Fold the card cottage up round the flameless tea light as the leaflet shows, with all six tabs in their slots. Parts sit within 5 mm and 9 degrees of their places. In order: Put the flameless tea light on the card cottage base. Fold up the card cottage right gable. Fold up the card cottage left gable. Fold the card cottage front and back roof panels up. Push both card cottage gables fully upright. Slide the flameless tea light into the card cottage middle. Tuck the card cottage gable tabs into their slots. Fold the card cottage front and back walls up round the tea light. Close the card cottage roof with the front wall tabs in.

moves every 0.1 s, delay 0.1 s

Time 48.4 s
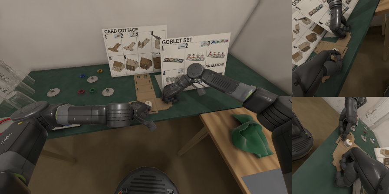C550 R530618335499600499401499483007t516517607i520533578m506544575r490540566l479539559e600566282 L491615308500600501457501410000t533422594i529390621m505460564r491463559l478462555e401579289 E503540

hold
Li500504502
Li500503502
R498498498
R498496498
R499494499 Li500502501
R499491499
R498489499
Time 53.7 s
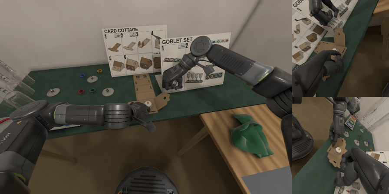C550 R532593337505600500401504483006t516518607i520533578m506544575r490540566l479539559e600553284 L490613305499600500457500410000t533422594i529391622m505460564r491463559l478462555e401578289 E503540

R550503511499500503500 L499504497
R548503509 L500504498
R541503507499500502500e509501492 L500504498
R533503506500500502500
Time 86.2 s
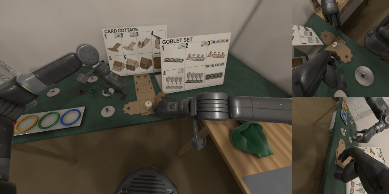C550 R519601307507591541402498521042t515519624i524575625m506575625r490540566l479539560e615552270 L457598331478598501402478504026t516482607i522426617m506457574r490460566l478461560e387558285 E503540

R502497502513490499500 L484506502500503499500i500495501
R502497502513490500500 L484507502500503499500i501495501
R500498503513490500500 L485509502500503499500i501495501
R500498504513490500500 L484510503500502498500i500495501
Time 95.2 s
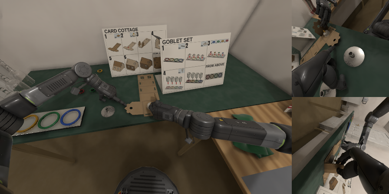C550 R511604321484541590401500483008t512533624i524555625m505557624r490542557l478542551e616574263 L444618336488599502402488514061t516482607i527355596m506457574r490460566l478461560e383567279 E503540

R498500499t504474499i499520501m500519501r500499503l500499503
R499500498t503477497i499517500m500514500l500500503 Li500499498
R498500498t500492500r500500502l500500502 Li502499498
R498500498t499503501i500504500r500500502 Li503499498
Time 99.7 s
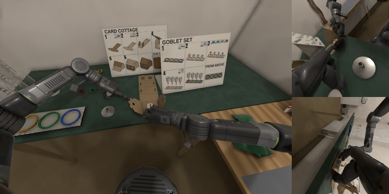C550 R509612318485553583401499483058t515510624i524582626m506583625r490540566l479539560e614575265 L453610336509600499401509514061t516482607i528357597m506457574r490460566l478461560e384568280 E503540

L511497500499500496500
Rt499501500 L508497500500500497500i498501501
Li496501502
L501498499500500499500i496501502
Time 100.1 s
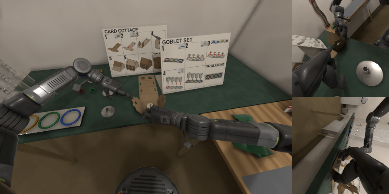C550 R509612318485553583401499483058t515510624i524583625m506583625r490540566l479539560e614575265 L457609336513599499402513514060t516482607i529358597m506457574r490460566l478461560e385569280 E503540

Li496501502
Ri503505501 Li496500500
Li497498498
Li500496496
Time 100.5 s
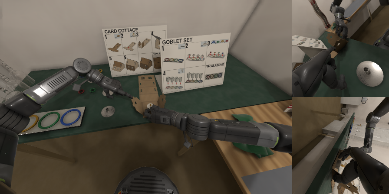C550 R509612318485553584401499483058t515510624i524583625m506583625r490540566l479539560e614575265 L457609336514599498402514514059t516482607i524359600m506457574r490460566l478461560e385569280 E503540

Li503496496
Li504499498
Li504499498
Ri502505500 L500499499i504499498
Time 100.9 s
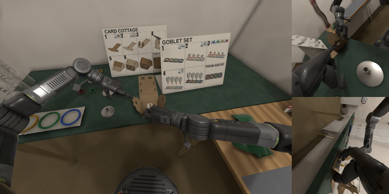C550 R509612318485553583401499483058t515510624i524583626m506583625r490540566l479539560e614575265 L457609336514599498402514514060t516482607i527357598m506457574r490460566l478461560e385569280 E503540

L496502498500500501500
Rt500500499 L491506497500500502500i501498498
L486509496501500503500i499498498
Ri503505500 L483510495501500504500i497499499
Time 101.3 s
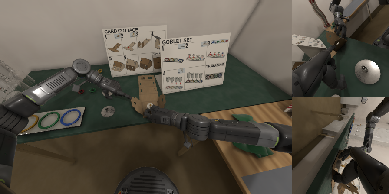C550 R509612318485553583401499483058t515510624i523583625m506583625r490540566l479539560e614575265 L454611336512599498402512514061t516482607i529356596m506457574r490460566l478461560e384569280 E503540

Rt500500501 L483511494501500505500i496500500
L484512494501500505500i496500500
R500499499 L489509493501500505500i499501501
R501495499 L494505492i501501501
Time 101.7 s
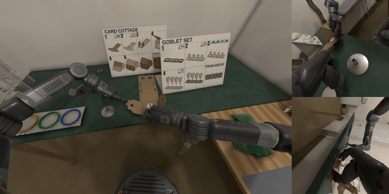C550 R509612318485553583401499483059t515509625i523583625m506583625r490540566l479539560e614575265 L448615334506600500401506514061t516482607i524355596m506457574r490460566l478461560e381570276 E503540

R505493496 L499501491500500502500i502501501
R509494493i499501500 L501500491
R513498491t501505500i498495500m500497500r500500499l500500499 L502499492i501500500
R514501492t500501500i498498500m500501500r499500500l500500501 L501499494
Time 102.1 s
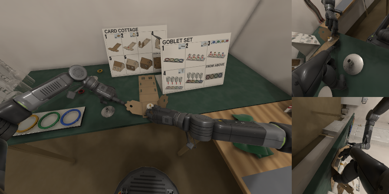C550 R512610316485553583401499483060t515510625i525587626m506583625r490540566l479539559e616573264 L447616331503600500401503514061t516482607i526357597m506457574r490460566l478461560e380569274 E503540

R510504494t500501500m500499500l500500501 L500499495
R504505497t500498500i499499500m500502500r500500501 L500499496
R501505499i500498500
R500503499 L501497499
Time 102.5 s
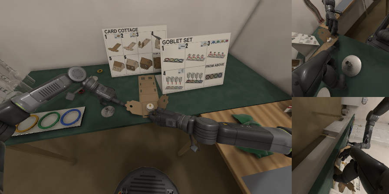C550 R514612314485553583402499483058t515511625i523584625m506583625r490540566l479539560e619573260 L447616329503600500401503514061t516482607i527357597m506457574r490460566l478461560e379569273 E503540

Rl500500499 L504495499500500499500
L506491499500500498500
R501502500 L509488499500499497500e500496502
Ri502499500 L511485499499498496500e500495502
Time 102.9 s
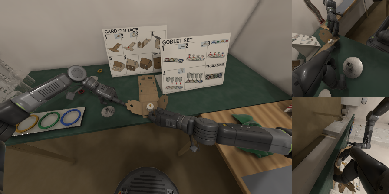C550 R514612314485553583402499483058t515511625i523583625m506583625r490540566l478539559e619573260 L449614329505600500401505514061t516482607i527357597m506457574r490460566l478461560e379569273 E503540

L513484499499497497500
Ri502499500 L515483498500496498500
L518483497500495500500
Ri503499500 L520483495500495502500i500499499
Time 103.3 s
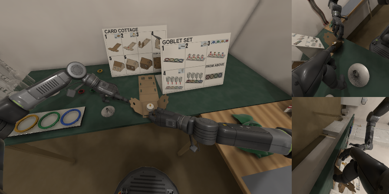C550 R514612314485553583402499483058t515511625i523583625m506583625r490540566l478539559e619574260 L455608329508600500401508509060t516482607i527357597m506457574r490460566l478461560e379567275 E503540

L522484496500495503500i500498498
L524485498501495504500
Ri503498500 L526486499501495505500i500498497
L526489500500497505500
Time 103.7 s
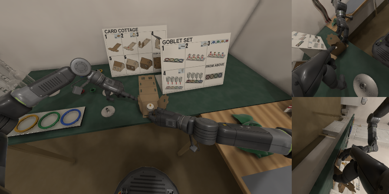C550 R514612314485553583402499483058t515511625i523583625m506583625r490540566l478539559e619574260 L462603328504600500400504503061t516482607i527356597m506457574r490460566l478461560e381565278 E503540

L524494500500498503500
L523499501i500500499
L522503502i500501501e513499512
L521505503i499501502
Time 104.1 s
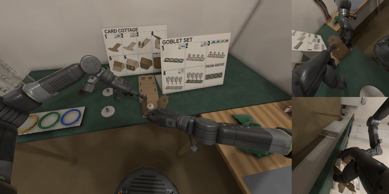C550 R514612314485553583402498483058t515511625i524583625m506583625r490540566l478539559e619574260 L471601328500600500400500500061t516482607i527356596m506457574r490460566l478461560e387564283 E503540

L518506502i499501502
L514505500i499501502
Ri503498501 L511505498
L508504498i500499500
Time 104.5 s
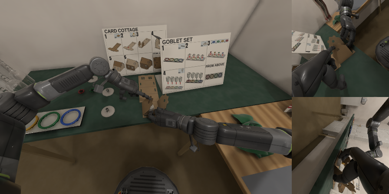C550 R514612314485553583402498483058t515511625i524583625m506583625r490540566l478539559e619574260 L478604329500600500400500500060t516482607i526357598m506457574r490460566l478461560e391565287 E503540

L506503498i501499498
L504502499i502499498
hold
Li502498498
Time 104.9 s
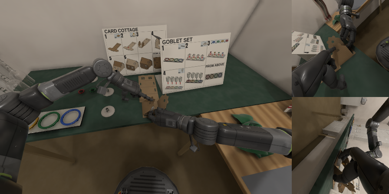C550 R514612314484553583402498483058t515511625i524583626m506583625r490540566l478539559e619574260 L480605329500600500400500500060t516482607i527358599m506457574r490460566l478461560e393565288 E503540

hold
Ri503498499
Li499498498
L497497499
Ri502498500 L491494497i497498498
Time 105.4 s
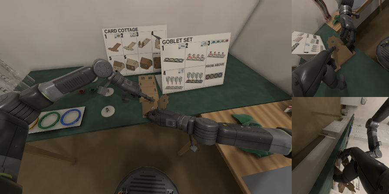C550 R514612314484553583402498483058t515511625i524583625m506583625r490540566l478539559e619574260 L480605329500600500400500500061t516482607i527357597m506457574r490460566l478461560e393566288 E503540

L483490496
L477489496i498498498
L472491497i500499498
L468495497i502499498
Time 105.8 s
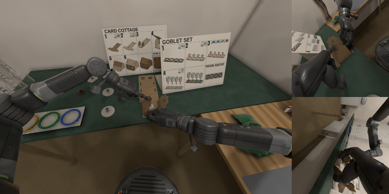C550 R514612314485553584402498483058t515511625i524583625m506583625r490540566l478539559e619574260 L474602328500600501400500500061t516482607i525355596m506457574r490460566l478461560e389564285 E503540

L466501496500500499500
L467508496500500496500i501502502
L470514497500500494500e480504476
L474518497499500494500
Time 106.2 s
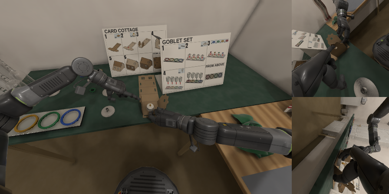C550 R514612314485553584402498483058t515511625i524583625m506583625r490540566l478539559e619574260 L462603327503600501400503500062t516482607i527355595m506457574r490460566l478461560e381565277 E503540

L481515497500500495500
Ri502497501 L490509498
hold
hold
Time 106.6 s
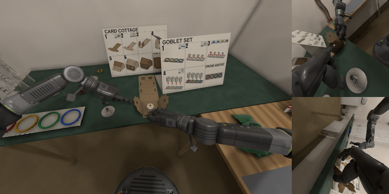C550 R514612314485553583402499483058t515511625i524583625m506583625r490540566l478539559e619574260 L454609326510600501400510500061t516482607i526357597m506457574r490460566l478461560e376567270 E503540

Ri502498500
Rt500501500i501497500m500498500 L500498500
R503500500t500504499i500496499m500495500 L497497505500500501500
R504496501 L493496513500500502500
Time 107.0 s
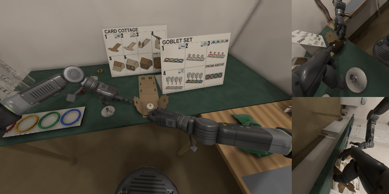C550 R514612314484553583402498483057t515511625i523582626m506583625r490540566l478539559e619574260 L454609326509600501400509500061t516482607i526357597m506457574r490460566l478461560e376567271 E503540

R506491503t500504500i501495500m500495500 L489495522500500504500
R506486504501501499500t500504500i500495500m500495500 L488494527500500505500
R507486505502502500500t500504500i500495500m500495500 L489494531500500505500
R507487505503502501500t500504500i500495500m500495500 L491496533500501505500
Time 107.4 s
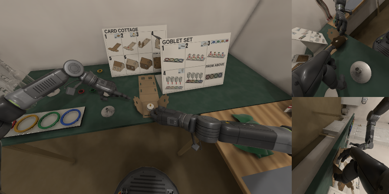C550 R516609315486553583401500483046t515516624i524577625m506576625r490540566l478539559e620571259 L450607334505600501400505500061t516482607i526357597m506457574r490460566l478461560e379566274 E503540

R507489506504503501500t500504500i500495500m500495500 L494498534500501505500
R506489506504503500500t500504500i500495500m500495500e502496498 L496499535500501505500e525493525
R505492505503502500500t500504500i500495500m500495500e502496499 L497500536501501505500
R504494504502501500500t500504500i500495500m500495500e502496499 L498502538501501505500
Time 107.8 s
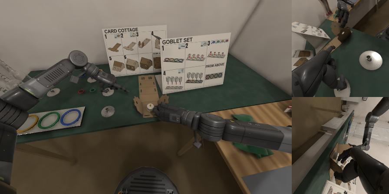C550 R519605318489549586401499487035t515520624i524570625m506570625r490540566l478539559e621569258 L447607347499600500400499501061t516482607i526357597m506457574r490460566l478461560e387565284 E503540

R503497502t500504500i500495500m500495500e501500499 L500504536501501504500
Rt500504500i500495500m500495500 L501503534501502504500
R500499499t500504500i500495500m500495500 L501506532501501504500
R500499499501500500500t500504500i500495500m500495500 L502509530501501503500
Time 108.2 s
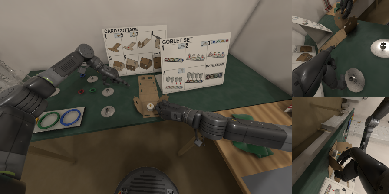C550 R520604319489548587401500488024t515525624i524564625m506564625r490540566l478539559e622568257 L446608361494600500400494503061t516482607i526357597m506457574r490460566l478461560e400562293 E503540

Rt500504500i500495500m500495500 L504515526501500503500
Rt500504500i500495500m500495500 L505518521
Rt499505500i500495500m500495500 L504517517
Rt499505500i500495500m500495500 L502511511501500501500e555491513
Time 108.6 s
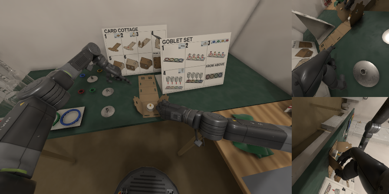C550 R520603319489547587401500488014t516530624i524558626m506558625r490540566l478539559e621569257 L447613372491600501401491504061t516482607i526357597m506457574r490460566l478461560e418561301 E503540

Rt500505500i500494500m500495500 L501505504e540491509
Rt500501500i500497500m500498500 L500501499500500501500e520495503
Rt501511496i498494497m500496497r500500499
Rt502522491i497490494m500492494r500500497l501500497
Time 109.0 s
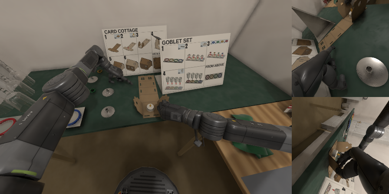C550 R520604319489547587401500488006t515533625i524554626m506552625r490540566l478539559e621569257 L448617375490599501401490504061t516482607i526357597m506457574r490460566l478461560e432559304 E503540

R499499499t504531486i496486493m499489493
Rt504526488i496484493r500500497
Rr500500497l501501498
Ri498483493m500491495r500500497l501501498
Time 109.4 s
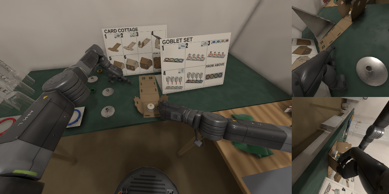C550 R520603319489547587401500488000t515538623i522554625m505549622r490540563l479539557e621569257 L448617375489599501401489504061t516482607i526357597m506457574r490460566l478461560e433558304 E503540

Rt504525489r500500497l500500498 L500499498
Rr500500497l500500498
Le496502499
Rt501527488m502495497r500501497l500501498
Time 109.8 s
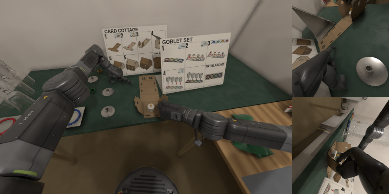C550 R519603319489547588401499488000t517537623i528553625m503546621r490540559l479540554e621569257 L448617375490599501401489504061t516482607i526357597m506457574r490460566l478461560e433558304 E503540

hold
hold
R501501498i492484492r499501499l500501499
R500500498501500499500 L501499497
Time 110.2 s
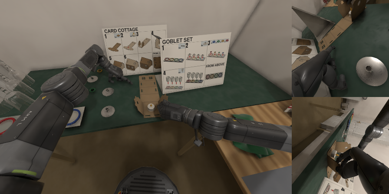C550 R519603319489547588401499488000t517537623i528553625m505546622r490541557l479541552e622569257 L448617375490599501401490504061t516482607i526357597m506457574r490460566l478461560e432559304 E503540

R500500497503500500500 L502499496
R499500497505500500500t500527488r500501499 L502499495
R499500497506500500500 L502499495
R499500497507500500500 L503499495
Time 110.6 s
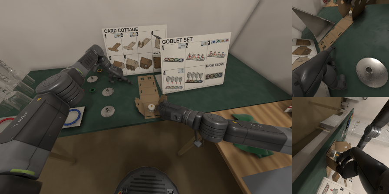C550 R519602319489544589401499488000t516537623i528551625m505548622r490542557l478542551e621570256 L448617375489599501401489504061t516482607i526357597m506457574r490460566l478461560e426560303 E503540

R498499498508500500500 L503499495
R497499499508500500500t502526488i492485492m500491495r500501500 L503499495
R495498500507500500500 L501499496
R495498500507500500500 L501499496
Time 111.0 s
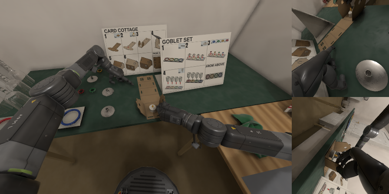C550 R518602318489535593401500488000t515538623i526551624m506550623r490542556l478542551e621575254 L450617373489599501401489504061t516482607i526357597m506457574r490460566l478461560e422561302 E503540

R495498501506500500500i499487494 L502499496
R495499502506500500500 L502499496
R495499503505500501500 L502499496
R495499503504500501500 L502499496
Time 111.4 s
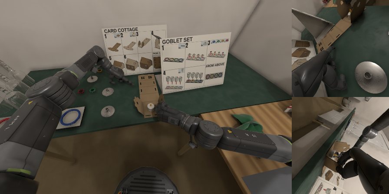C550 R517601319489527595401501488000t516538623i524550624m507549623r490543556l478542551e620579254 L450617372489599501401489504061t516482607i526357597m506457574r490460566l478461560e420562301 E503540

R496499502 L502500495
R497499502502500500500 L502500496
R498499501 L502500497
R498499501t500526488i495489495m498489493 L502499498
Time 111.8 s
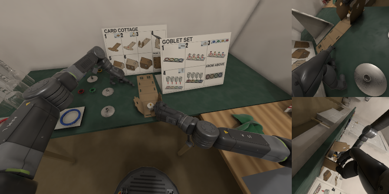C550 R515601320488524596401500488000t516537623i525549624m507550624r490543556l478542551e618582255 L451617371489599501401489504061t516482607i526357597m506457574r490460566l478461560e417562301 E503540

hold
L500498498
Rm499488492
hold
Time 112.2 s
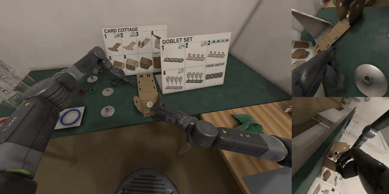C550 R515601321488523597401500488000t516538623i525550624m506550623r490543556l478542551e618582255 L452617371489599501401489504061t516482607i526357597m506457574r490460566l478461560e417562300 E503540

L500499499
hold
R501499498502500500500e500499500
R501499497503500500500e501501497
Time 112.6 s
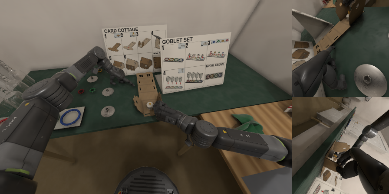C550 R515601321488523597401500488000t516537623i525550624m506550623r490543556l478542551e618582255 L452617371490599501401489504061t516482607i526357597m506457574r490460566l478461560e417562300 E503540

R501498496504500500500e501504494
R501498495505500500500e500507492
R502499495506500501500e501508491
R502499495506500501500e501509491
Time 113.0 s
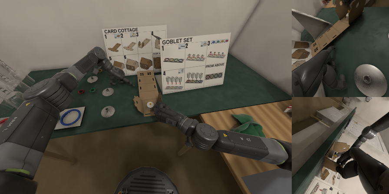C550 R515601320488518598401501488000t516538623i525550624m506549623r490543556l478542551e618583253 L452617371490599501401490504061t516482607i526357597m506457574r490460566l478461560e417563301 E503540

R501499496505500501500e500508492
R500499496504500500500
R500499497503500500500
R500499498502500500500
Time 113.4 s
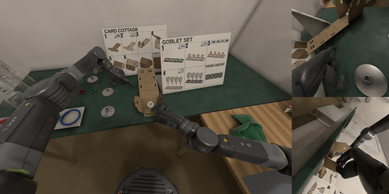C550 R516601318488512599401501488000t516538623i525550624m506549623r490543556l478542551e618586250 L452617371490599501401489504061t516482607i526357597m506457574r490460566l478461560e417562301 E503540

hold
Rt500525489m499487492
hold
R500499499
Ri496489495m499486491
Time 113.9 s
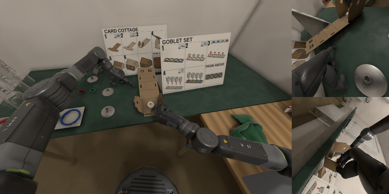C550 R516601318488510599401501488000t516537623i525550624m505549623r490543556l478542551e618587250 L452617371490599501401489504061t516482607i526357597m506457574r490460566l478461560e417563301 E503540

L503499498
L508499498500500499500
Rm498488492 L513499496500500498500
L517499495500500498500
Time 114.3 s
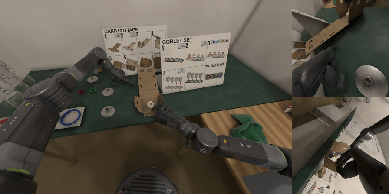C550 R516601318488510599401501488000t516537623i525550624m506549623r490543556l478542551e618587250 L453618371490599501401490504061t516482607i526357597m506457574r490460566l478461560e417563301 E503540

L518499495500500498500
L518499496500500497500
Rt499526488m497489493 L517500497500500497500
L514500497500500498500
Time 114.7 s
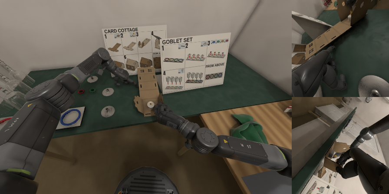C550 R516601318488510599401501488000t516537623i525550624m508549623r490543556l478542551e618587250 L460617370493600501400493504061t516482607i526357597m506457574r490460566l478461560e418564301 E503540

L511499497500500498500
L508498498
hold
hold
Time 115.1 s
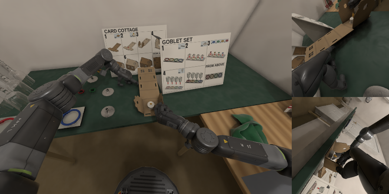C550 R516601318488510599401501488000t516537623i525549624m507549623r490543556l478542551e618587250 L464618369495600500400495504061t516482607i526357597m506457574r490460566l478461560e419565301 E503540

Ri496490495m497488492 L500498499
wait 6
Rt499513495i498495498m498493496
Rt499500500i500499500m500499500
Rt500499500i500501500m500501500
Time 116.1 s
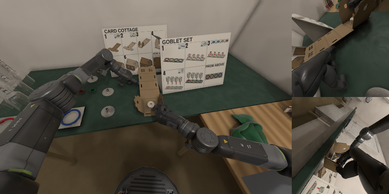C550 R516601318488510599401501488000t516537623i525550624m507549623r490543556l478542551e618587250 L465618369496600500400496504061t516482607i526357597m506457574r490460566l478461560e419565301 E503540

Rt500499500i500502500m501502500
Rt500499499i500503499m500502499
Rt500498500i500503500m501503500
Rt499492500i501511500m501512501r500499502l500499501 Li500500501
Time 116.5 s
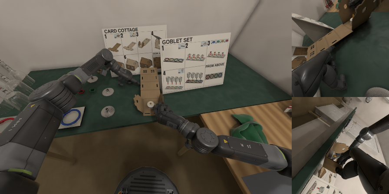C550 R516601318488510599401501488003t516534623i525552624m507551623r490543556l478542551e618587250 L465618369496600500400496504061t516482607i526357597m506457574r490460566l478461560e419565301 E503540

Rt499486501i500517501m500517502r500497504l500498505
Rt499483501i500518501m499518502r500498506l500499504 Li501500500
Rt500482500i499520501m499520501r500499503 Li500499498
Rt500482500i499519500m499520500r500500502l501499503
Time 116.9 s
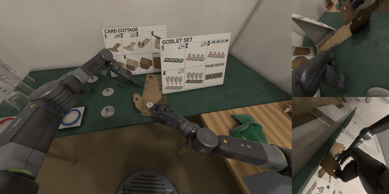C550 R516601318488510599401501488032t515521624i525568625m508568625r490540560l478540555e618587250 L465618369496600500400496504061t516482607i527357597m506457574r490460566l478461560e419565301 E503540

Rt500482500i499519500m499520500r500500502 Li500500499
Ri499514500m499514500l501499503 Li500501501
Rt500495500r500500502
Rt500499500r500500502 Li500501502
